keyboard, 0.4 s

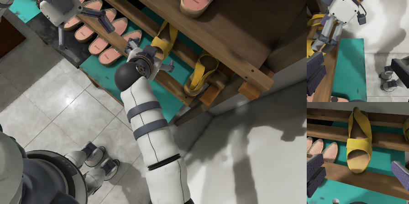R 37 493 298, 27 68 68, 89 9 -44, 120. L -135 438 282, 61 61 -51, -64 0 -77, 120. Camera 726, 7 96 26, 100 -7 0

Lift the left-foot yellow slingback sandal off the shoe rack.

R> d1 w1 k1 e1 l3
